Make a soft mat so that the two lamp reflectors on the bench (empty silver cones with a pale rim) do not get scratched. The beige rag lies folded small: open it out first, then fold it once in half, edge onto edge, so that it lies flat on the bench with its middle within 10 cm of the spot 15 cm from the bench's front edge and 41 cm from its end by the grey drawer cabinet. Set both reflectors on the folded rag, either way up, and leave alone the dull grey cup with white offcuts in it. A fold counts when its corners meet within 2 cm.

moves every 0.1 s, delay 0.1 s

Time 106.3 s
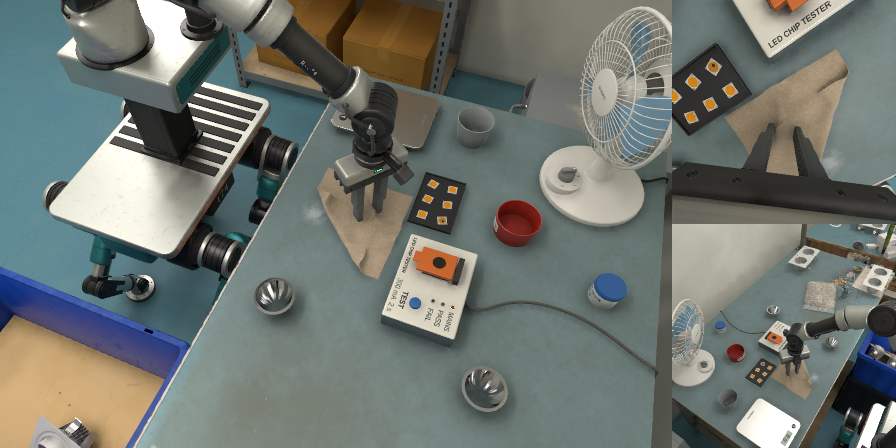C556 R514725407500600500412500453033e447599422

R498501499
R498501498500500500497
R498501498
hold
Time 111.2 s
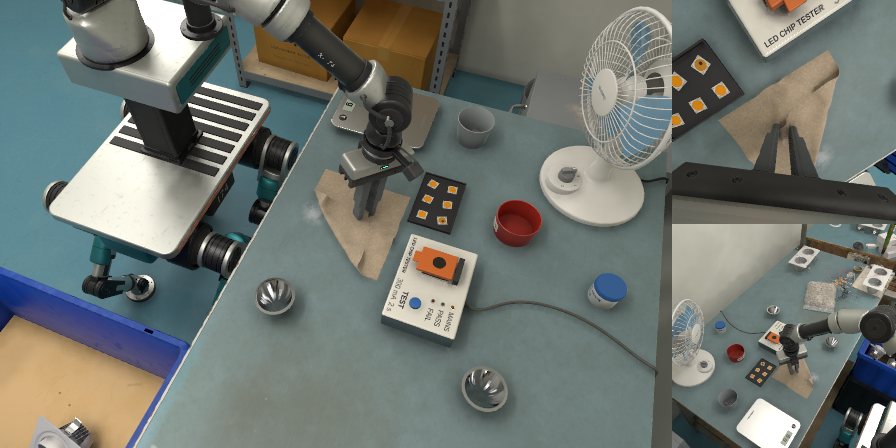C556 R512724406487599493412486454017e452601427

R503501501500500500497
R503501502
R503501502500500500497
hold
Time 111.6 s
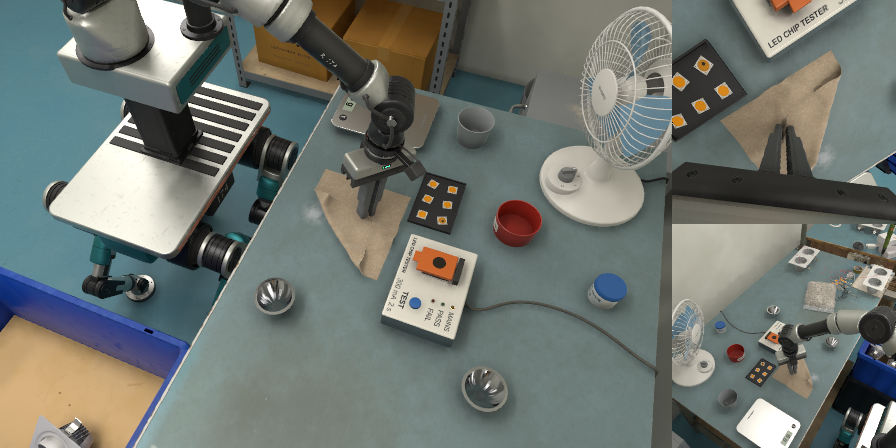C556 R513725406487599493413486454003e452602427

R502500501
R502500501
hold
hold
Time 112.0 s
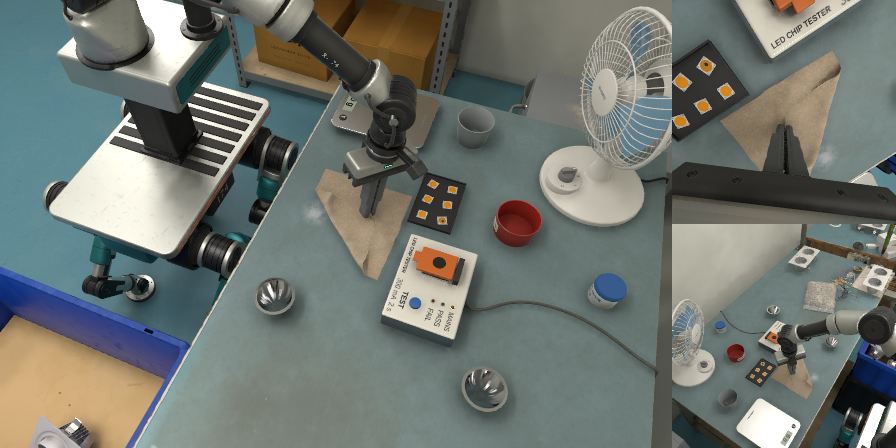C556 R514725406487599493413486454003e453602427

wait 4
R499498500
R498495500501500499500
R496491500501500498500
R493488499501500497500
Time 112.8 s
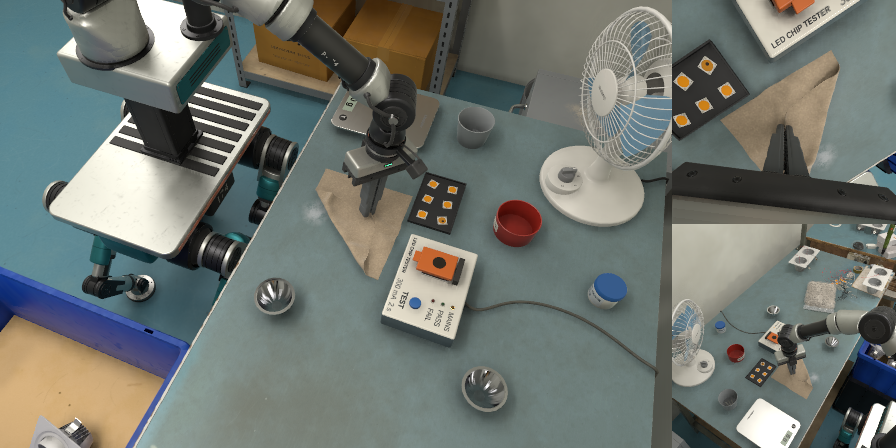C556 R514724407488599494413486454003e453602427

R491486498502501496500
R490484497502501496500
R489483495503501496500
R488483494503501496500
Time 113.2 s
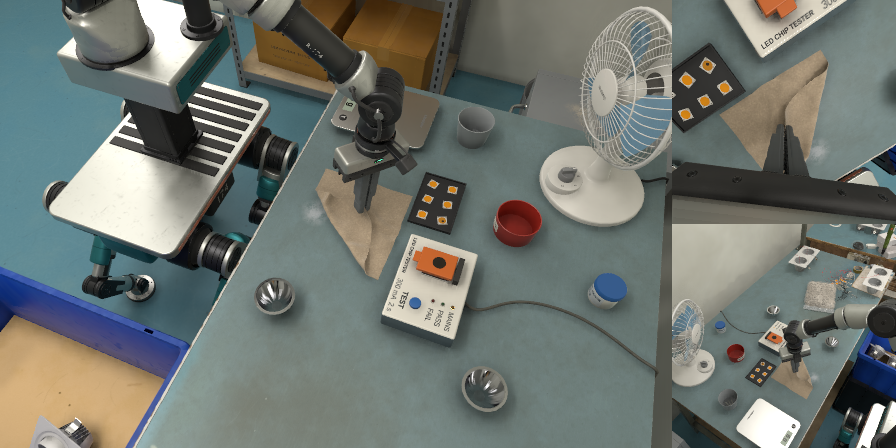C556 R511719406492600496412491454003e448596426

R486485492503501495500
R485488492503501495500
R484490492503501495500
R483492491503501495500
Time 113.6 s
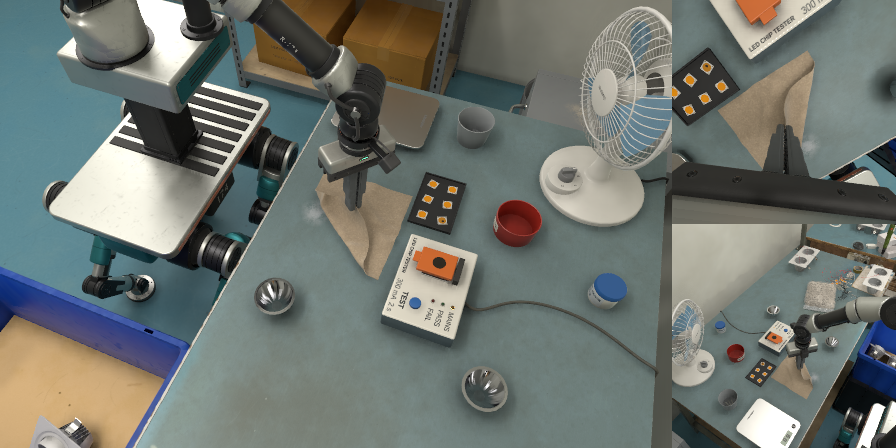C556 R506714403498600499411498455003e441589423

R482493491503501494500
R483494491503501494500
R483495492503501494500
R483497492503501494500
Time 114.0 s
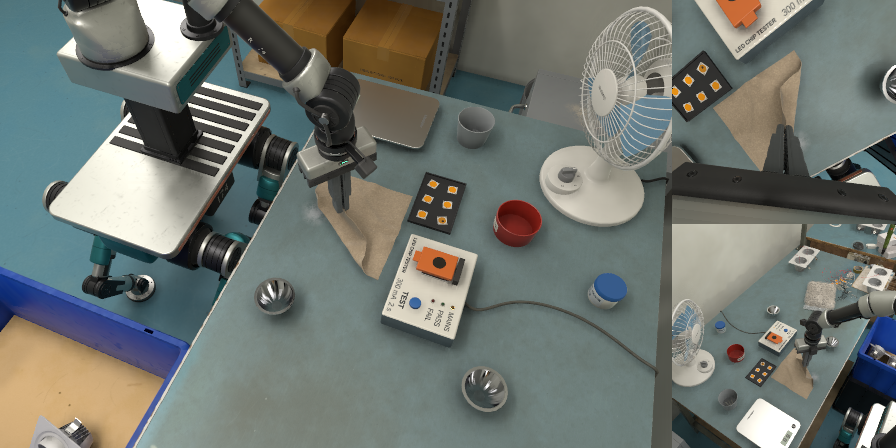C556 R500711400505600502410506456003e432585419

R482499493503501494500
R482502492504501494500
R482504491504501494500
R482506490503501494500
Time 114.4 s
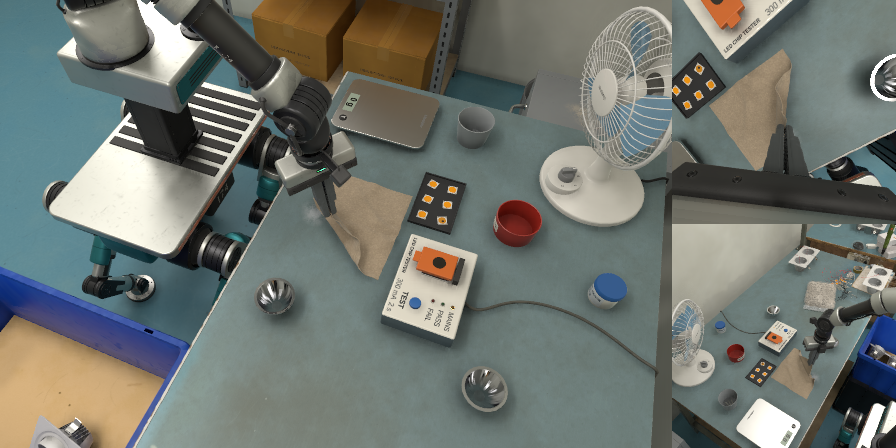C556 R495711398511599505411513457003e424582415

R481507491503501494500
R482508492503500493500
R483509492503500493500
R483510492503501494500
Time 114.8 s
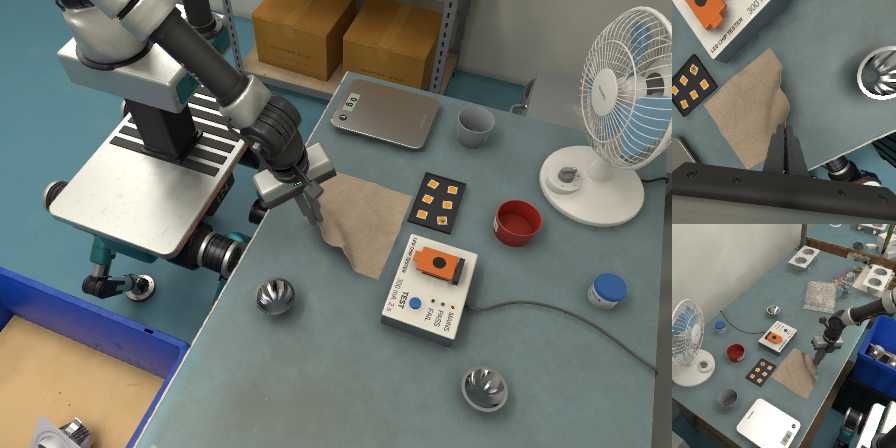C556 R488713395520598509412522459003e415583410

R485512493503501494500
R486514494503501494500
R487515494502501494500
R488515494502501495500
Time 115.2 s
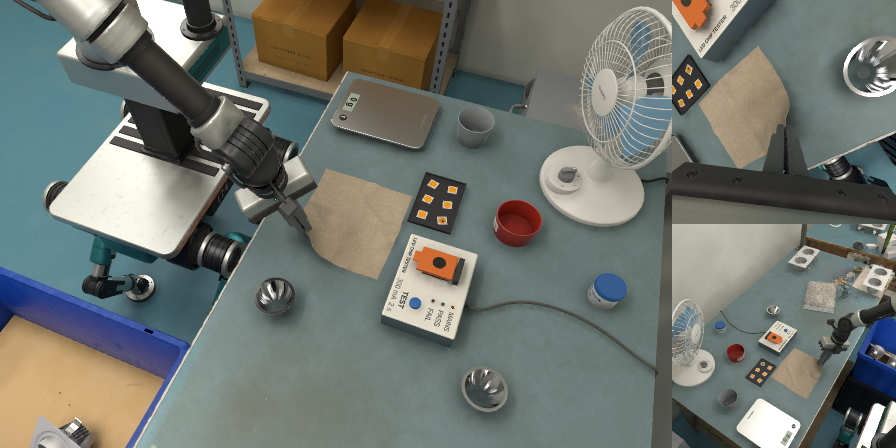C556 R483718392527595512413530460003e407586405

R488513494502501495500
R489512495502501496500
R492509496502501496500
R495507497
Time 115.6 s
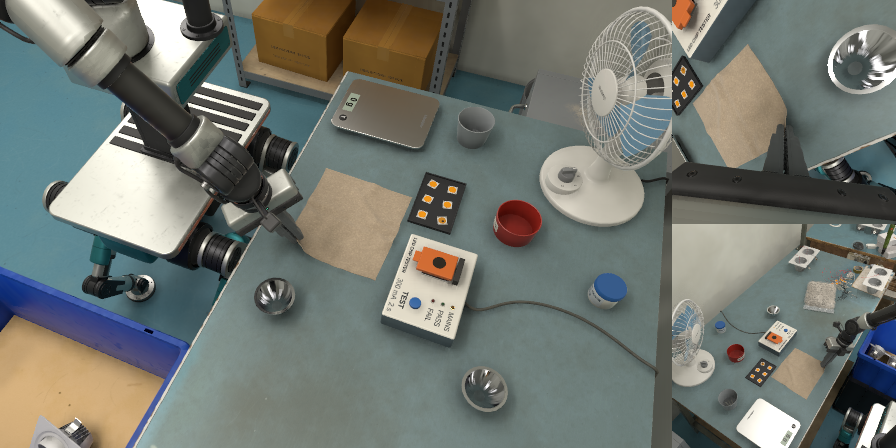C556 R479722390532594514414535462003e400590400

R497505498501500498500
hold
R499501500
hold
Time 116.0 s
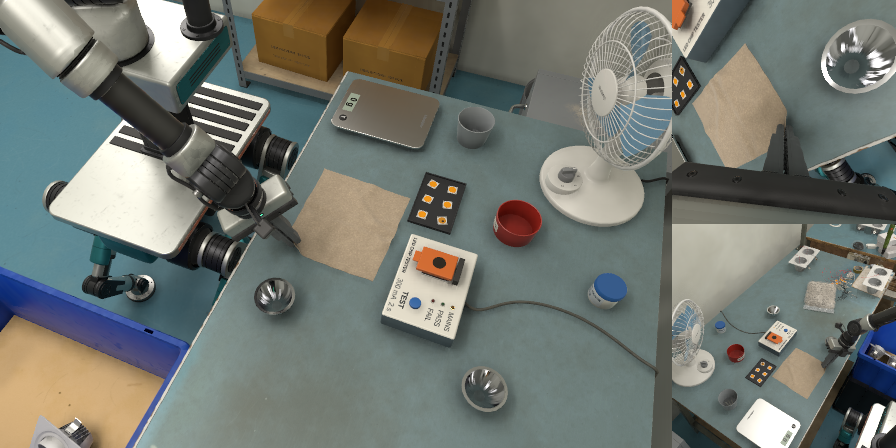C556 R478724390534593515415538463003e397593398

hold
R500499499500500500505
R499499499500500500510
R498499498
R496499498500500500508
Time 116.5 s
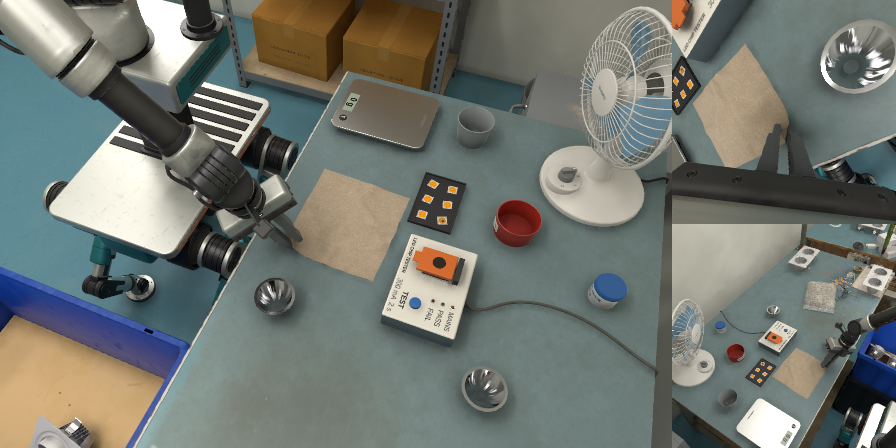C556 R477723390535593515415538462013e397593398

R495499498
R494498499500500500507
R494498498
R493498497500500501505
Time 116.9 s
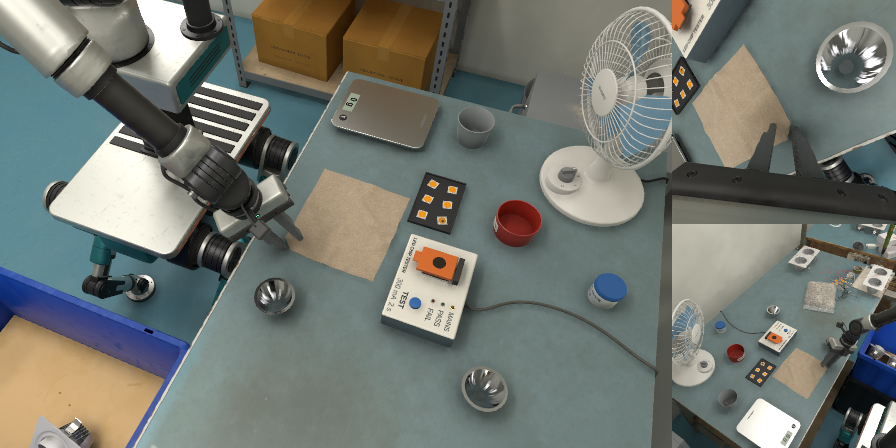C556 R476723389535593515415538462028e395592398

R493498497
R492497496500500500503
R491495496
R491494496
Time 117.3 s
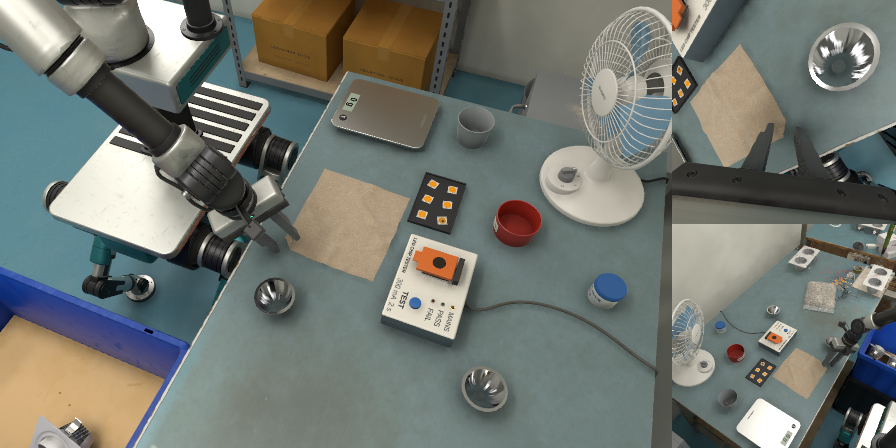C556 R473722388534593515415537462036e394591399

R494494497499498501500
R498495498498496503500
R502495499497493505500
R503494499497490506504e515496504
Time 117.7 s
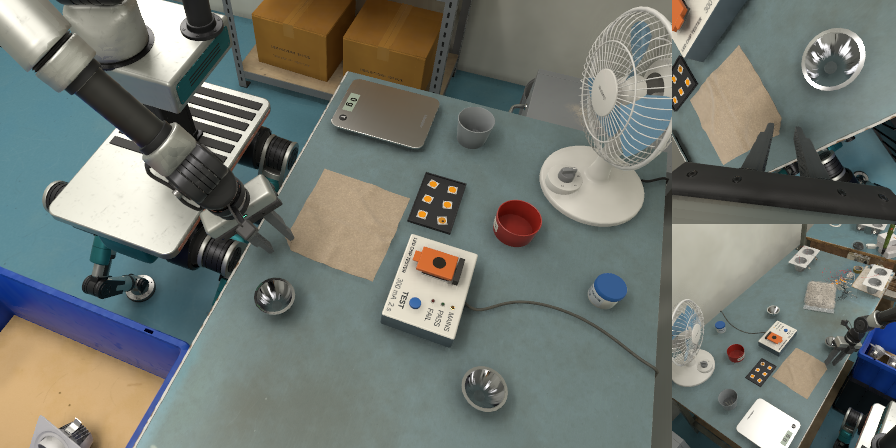C556 R471720387533593515416536461036e392590399

R503492498496487508500
R504491498495485509505
R505491498494484510500
R505491498493484509500
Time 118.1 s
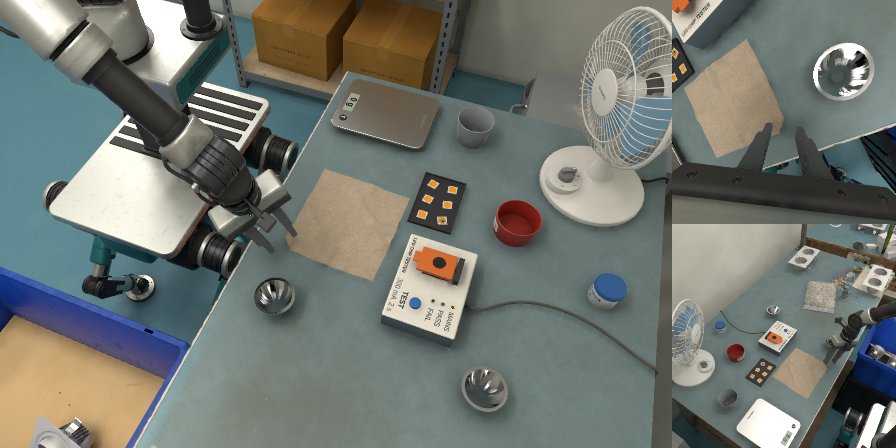C556 R472718386523596514419527448042e398588401

R505494498493484508500
R505497499494483506500
R506500499494482505500
R507501500494482504503
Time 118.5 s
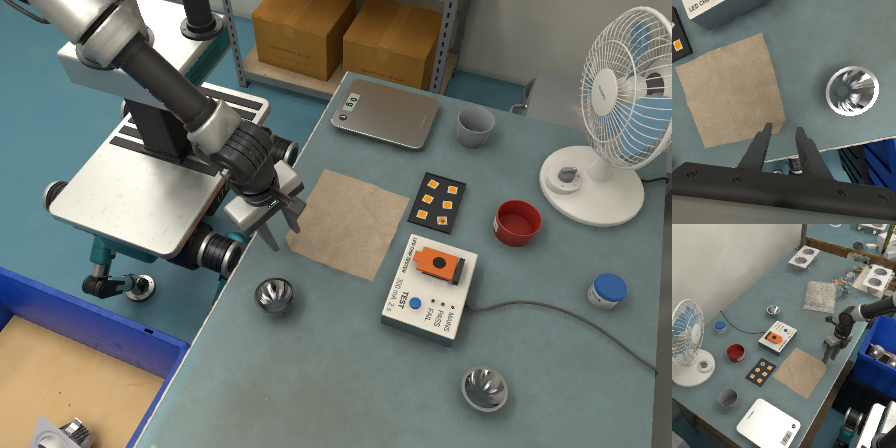C556 R474716386511599510429515431042e406586404

R507502501494482504500
R507501500494482504500
R507502500495483504500
R506501501495485504500
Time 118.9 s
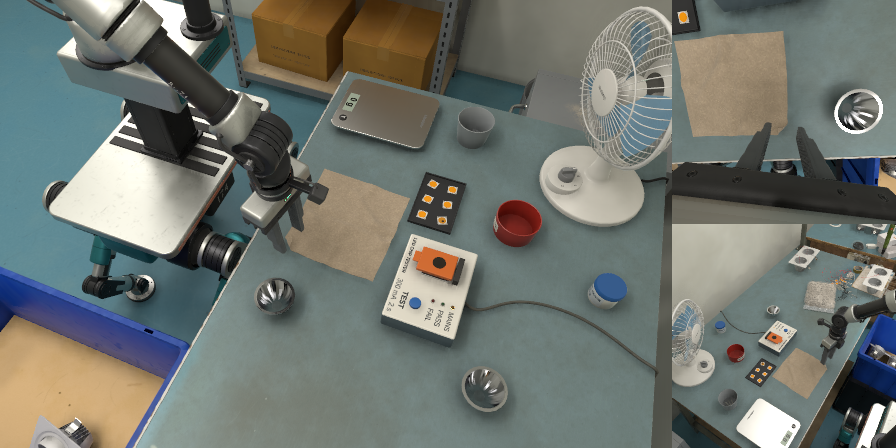C556 R476716386505600505445507417045e412587406

R504501501496488503500
R503500500497491502500
hold
hold
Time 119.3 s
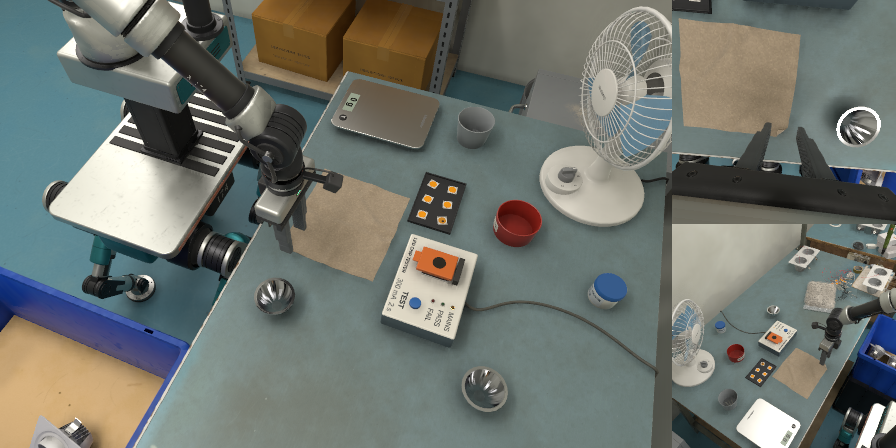C556 R477716386500600501459501409045e415587407

hold
R500501501500502500500
R500502501499504500503e501501500
R499503501499508501500
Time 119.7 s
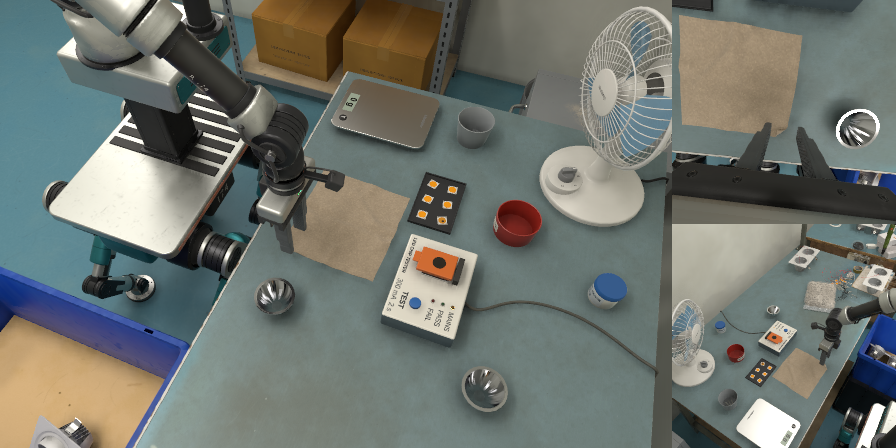C556 R477717386500600500460500408045e416587407

R499503501499511501493
R498504502499514501500
R498504502499516501495
R497505503499517502500
